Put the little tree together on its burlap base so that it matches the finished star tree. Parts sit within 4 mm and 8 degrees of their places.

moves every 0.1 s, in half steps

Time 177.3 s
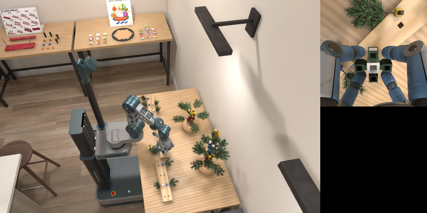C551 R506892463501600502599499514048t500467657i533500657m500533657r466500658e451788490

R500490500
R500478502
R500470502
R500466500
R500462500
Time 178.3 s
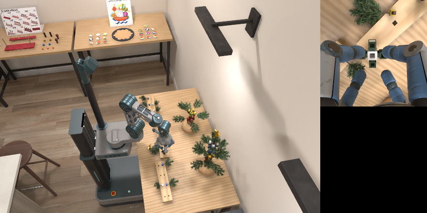C551 R506881463501600502599499514048t500467657i533500658m500533657r466500658e446789493

R500498502500502500500t500505501i494500500m500494500r506500500
R505490512498510498500t500511501i489500500m500489500r511500500
R508484525498522496500t500506500i495500500m500495500r505500500
R514488543497542490500t500504498i492500498m500493498r507500498
R516494553497562486500t500503500i496500500m500496500r504500500
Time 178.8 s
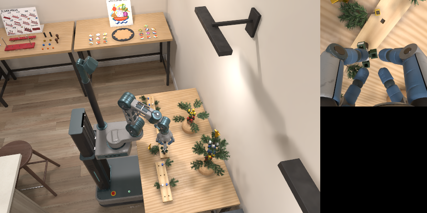C551 R508878469506600499599494491031t500475657i524500657m500525657r475500657e443789496

R509500559497574482500t500504499i495500498m500496498r505500498
R499502560498578480500t500506498i493500497m500493497r507500497
R484508553502580478500t500499500i501500500m500501500r499500500
R476514544504578476500t500501500i497500500m500498500r502500500e439510561
R467518535506570475500t500503499i494500498m500495498r505500498e444508569
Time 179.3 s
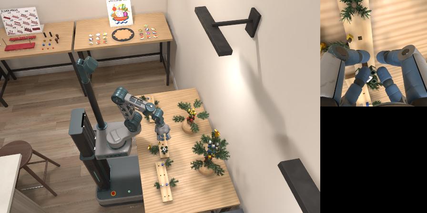C551 R506881483522597490566478429024t500478656i520500656m500521656r479500656e430791510

R458518530508562479500t500507497i490500496m500491496r510500496e447506567
R457520520508558481500t500499501i504500502m500502502r497500502e457498566
R457522512508552481500t500498502i503500502m500503502r497500502e467492563
R453524510508548481500t500495503i508500504m500507504r493500504e468490551
R456526506507542483500e470488527
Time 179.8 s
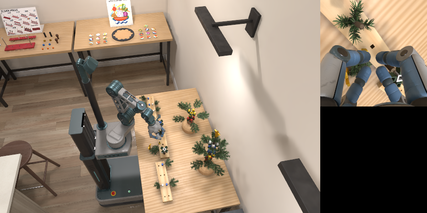C551 R495887487533593485520477405023t500479657i520500657m500520657r480500657e419790526

R464532501505532488500e481490508
R476528500503518494500e492494497
R490514499502508498500i501500500
hold
hold
hold
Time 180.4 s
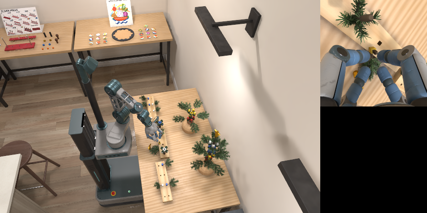C551 R491891487535592483507479402025t500478658i522500658m500522657r478500658e416789527

R512522495
R521544488
R525554486e559502459
R521548488e549508462
R512536495e536510473
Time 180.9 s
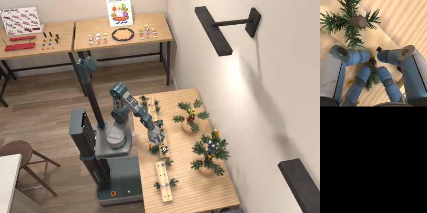C551 R495901485535592483508479402026t500478658i522500658m500522657r478500658e428789520

R512522497e521508486
R506512498
R500504500
hold
hold
R496496502500498500500
